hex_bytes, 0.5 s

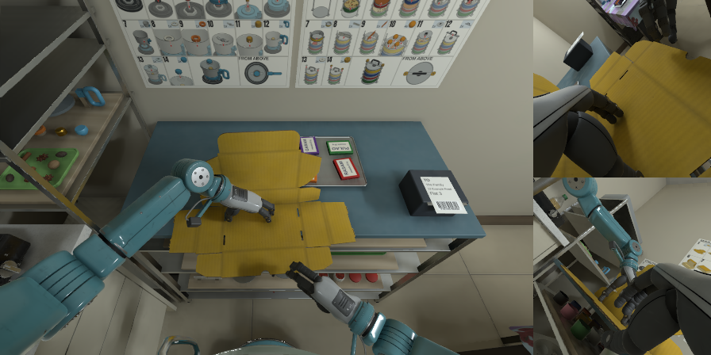R 71 611 176, -58 61 54, -49 -79 36, 35, tips 15 22 124, 21 72 125, 4 71 125. L -47 606 334, 1 100 8, -100 1 -5, 90, tips 12 6 124, 21 -100 125, 4 -99 125. Base. Head 0 52. Camera 621, 0 79 62, 100 0 0

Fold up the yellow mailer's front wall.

79190F93B7F98317D8A2380080080080080080080080080080080080080080080013482B7F7803800800800800800800800800800800800
